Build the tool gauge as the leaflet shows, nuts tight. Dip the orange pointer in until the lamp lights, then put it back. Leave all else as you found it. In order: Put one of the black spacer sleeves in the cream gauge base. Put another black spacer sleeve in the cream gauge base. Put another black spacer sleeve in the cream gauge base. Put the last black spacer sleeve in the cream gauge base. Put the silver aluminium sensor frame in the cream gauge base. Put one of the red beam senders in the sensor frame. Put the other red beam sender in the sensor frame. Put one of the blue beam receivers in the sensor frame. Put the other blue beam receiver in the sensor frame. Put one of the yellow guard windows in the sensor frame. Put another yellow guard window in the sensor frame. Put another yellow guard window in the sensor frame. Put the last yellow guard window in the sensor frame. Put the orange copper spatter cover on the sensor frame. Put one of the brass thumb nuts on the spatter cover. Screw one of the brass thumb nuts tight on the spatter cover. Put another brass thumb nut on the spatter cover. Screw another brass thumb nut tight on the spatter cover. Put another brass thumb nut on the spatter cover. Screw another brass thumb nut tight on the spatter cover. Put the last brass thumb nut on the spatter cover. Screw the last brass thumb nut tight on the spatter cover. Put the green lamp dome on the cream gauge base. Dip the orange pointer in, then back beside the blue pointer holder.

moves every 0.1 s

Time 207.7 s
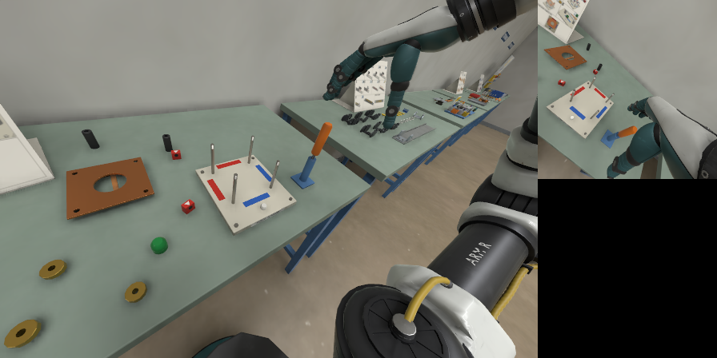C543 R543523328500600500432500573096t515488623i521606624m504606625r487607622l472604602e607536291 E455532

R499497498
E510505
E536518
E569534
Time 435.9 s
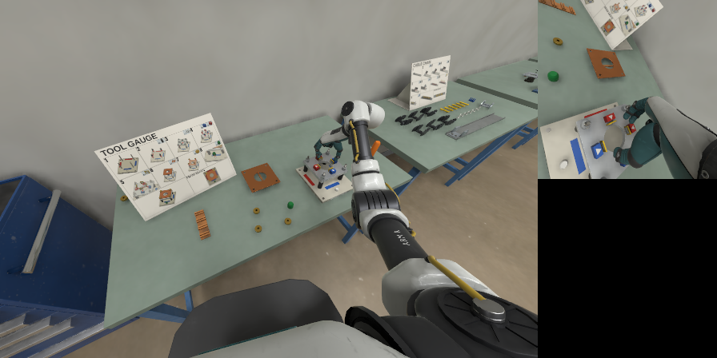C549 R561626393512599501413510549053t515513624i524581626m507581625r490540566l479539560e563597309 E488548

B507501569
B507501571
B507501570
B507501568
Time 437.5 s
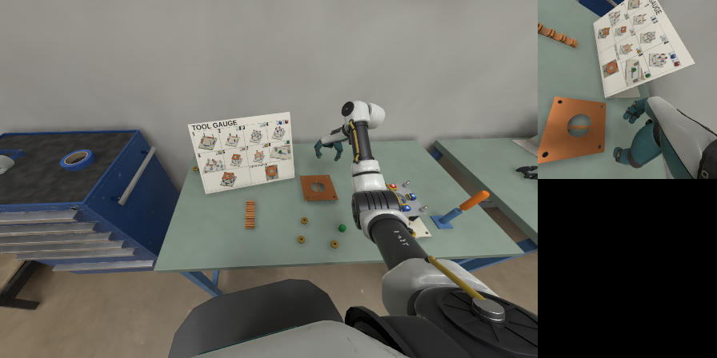C549 R562627392513599501413511547053t515513624i524581626m507581625r490540566l479539560e564597308 E488548

R504514485498487497500
R505517483498484496500
R506519482497482496500
R505520482497482495500
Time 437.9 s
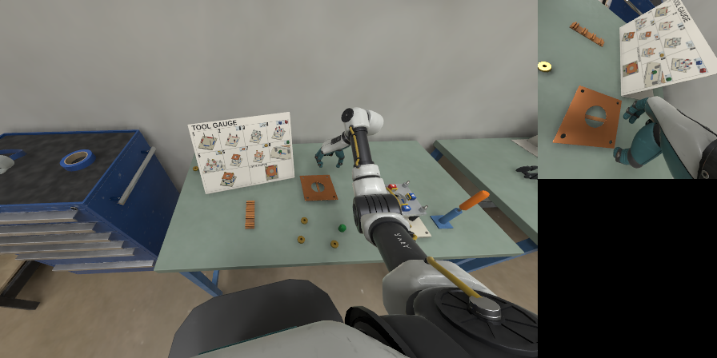C549 R564633387517599501406516530053t515513624i524581626m507581625r490540566l479539560e565599306 E488548

R505520482496482495500
R505519482496483496500
R504517484497485497500
R503516486497488497500
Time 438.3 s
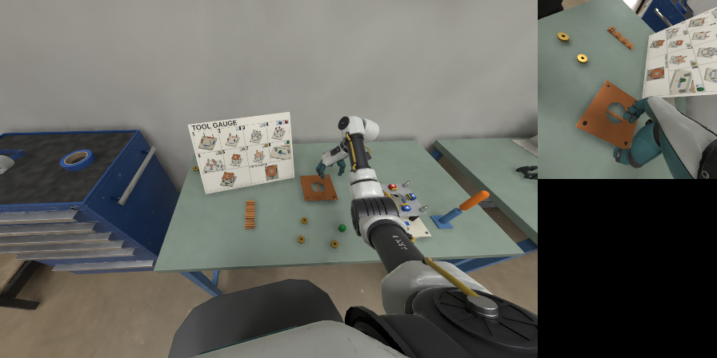C549 R567643380523597501403523503053t515513624i524581626m507581625r490540566l479539560e564601305 E488548

R502514491498493498500
R500512496
hold
R499501499
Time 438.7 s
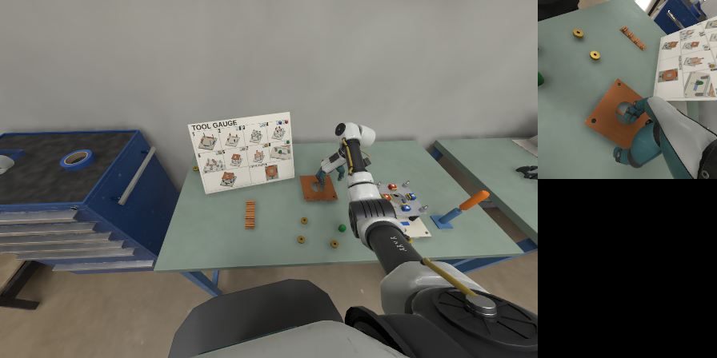C549 R567648378524597501403524497053t515513624i524581626m507581625r490540566l479539560e563602305 E488548

hold
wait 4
R498498499
hold
hold
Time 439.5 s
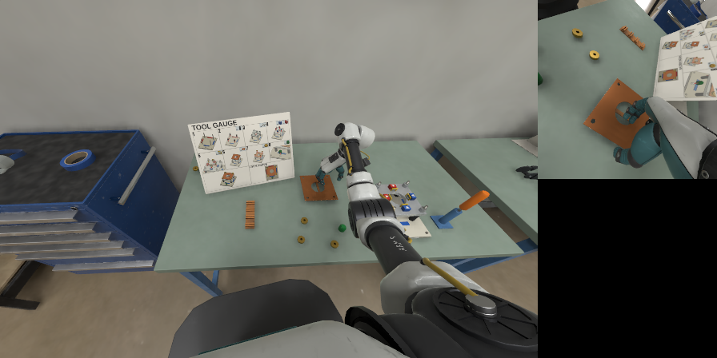C549 R567648378524597501403524497053t515513624i524581626m507581625r490540566l479539560e562602305 E488548

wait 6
R499506498500499499500t500505500i500495500m500495500
R498514497
R497519497t500502500i500499500m500499500
R499517498t500506500i500498500m500498500r500500499l500500498
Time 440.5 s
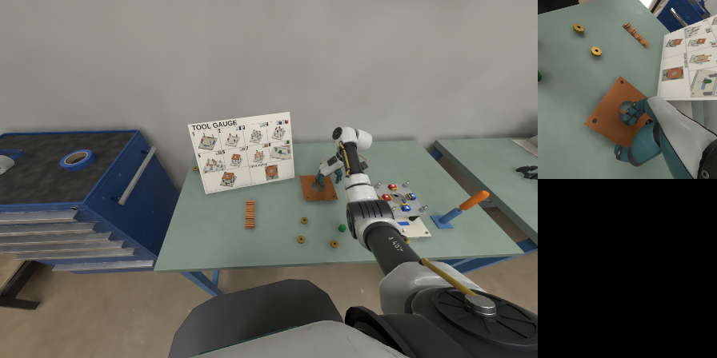C549 R567653377525597501403525496045t515516624i524577626m507577625r490540566l479539560e561602305 E488548

R500513499t500499500i500499500m499500500r500500501l501500500
R501508499t500503500i500497500m500497500r500500499l500500499
R501503499t500499500i500499500m500499500r500500501l500500501
hold
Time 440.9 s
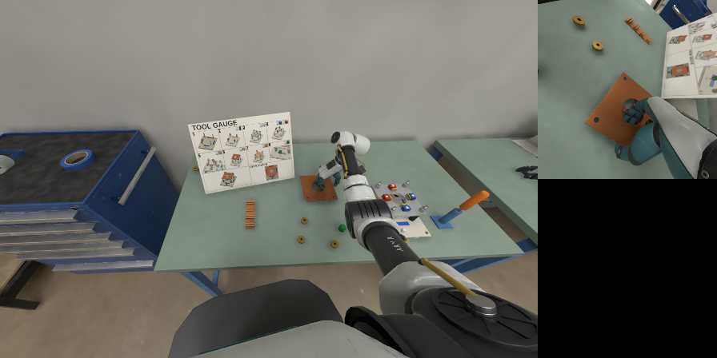C549 R567657378525597501403525496042t515519624i524575625m506575625r490540566l479539559e561602305 E488548

Rm500501500
Ri500501500
hold
Rt500512500i500488500m500488500
Ri500489500
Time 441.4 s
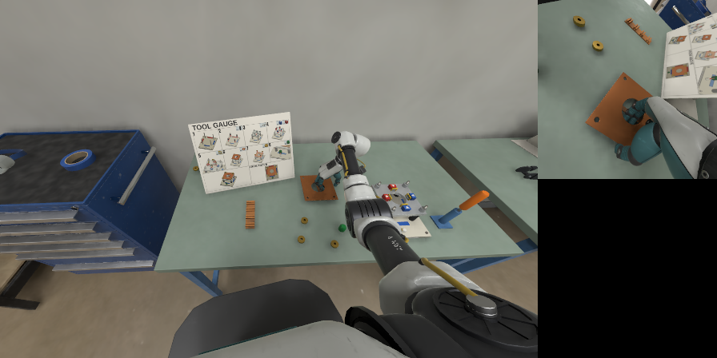C549 R567658378524597501403524496038t515520625i524573625m506573626r490540566l478539560e561602306 E488548

Rt500508500i500495500m500498500
Rt501514496i499496498m499496497r500500498l500500499
Rt503527491i498489496m499490494r500500497l501500497
Rt504536486i498483495m499483493r500500497
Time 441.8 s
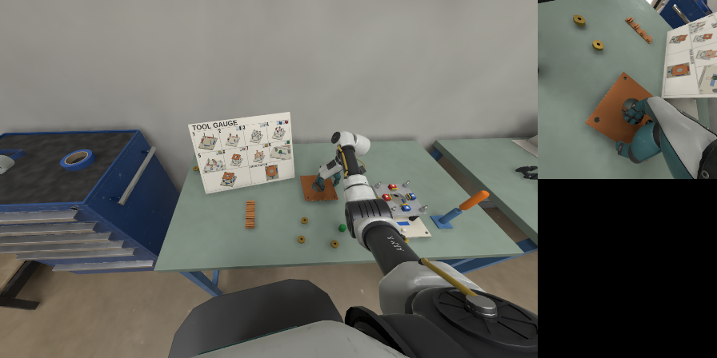C549 R567658378525597501403525496032t515525624i524572625m506572625r490540565l479539558e561602305 E488548

Rt504533487r500500497l501501497
Rt504530488i498481495m500482494r500500497
Rt504531488i498482495r500500497l500500498
Rt504529488i498484495m500491497r500500497l500500498
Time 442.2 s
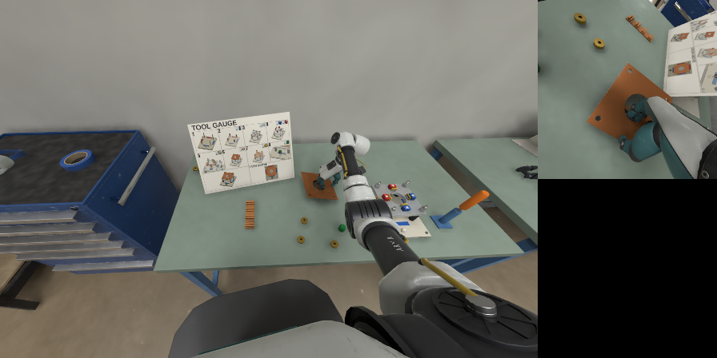C549 R568658378526597501404526496014t515533622i523565624m506561622r490540561l479540555e560602305 E488548

Ri498484496l500500498
Rt504529487m499491497r500501497l500501498
hold
Rt504527489i499486496m499494498l500501498
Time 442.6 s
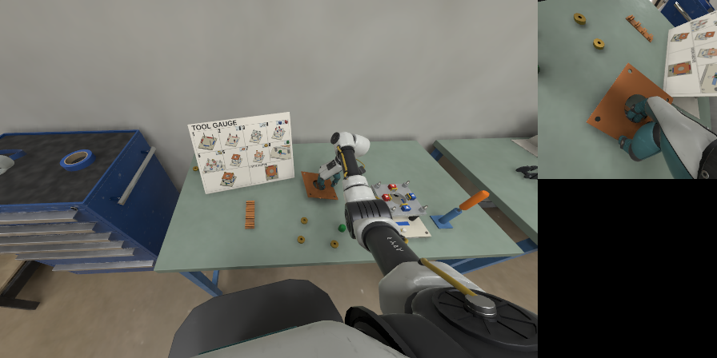C549 R568658378526596501404526496014t515533623i523564624m506559623r490541557l478541552e560602305 E488548

Rt504524490i499488496m500496498r499501499
R498498498t503520493i499491497m500498499l500501499
R498494498t503517494i499492498m500499500r500501499l500501499
R498489498t502515495i499493498m500500501r500501499
R498481499m500499499r500501499
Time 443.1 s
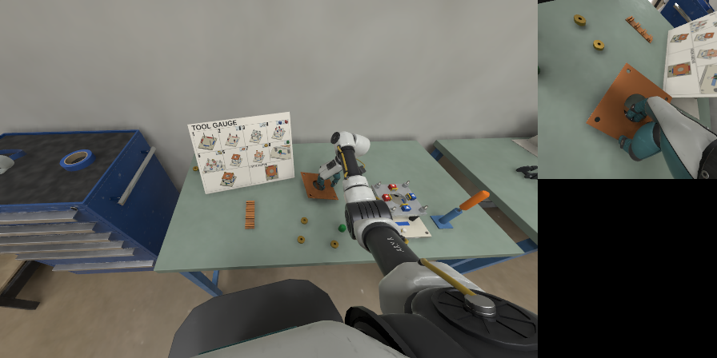C549 R567657377526597501404526496016t514534623i524566625m506562625r490542556l478542551e560603304 E488548

R498474498i498490497m500497498r500501499
R494470491500500503500t503516494i498488497m500494497
R489471482500500505500t504520492i498486496m499493497
R483474471500500508500t505524490i498484495m499491496
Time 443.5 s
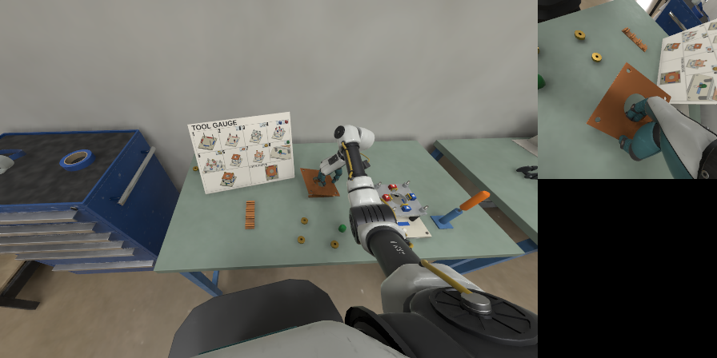C549 R565648374524597501403524496015t514534622i523566625m506562624r490543556l478542551e564605301 E488548

R478476462499500510500
R474476456499500511500m500493497
R475476454499500512500i498487496m500494498
R488476456499500509500t505522491m500495498
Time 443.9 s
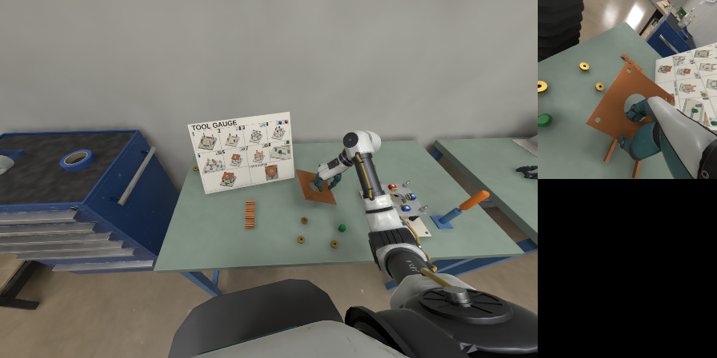C549 R556639359512599502401512496014t514534623i523564624m506561624r490543556l478542551e576612287 E488548

R505476461t505520492i499489497m500496498
R526481477499500499500t505519493m500496499
R544487491499500493500t504518494i499490498m499497499
R553491500500501490500t504517494m499497499
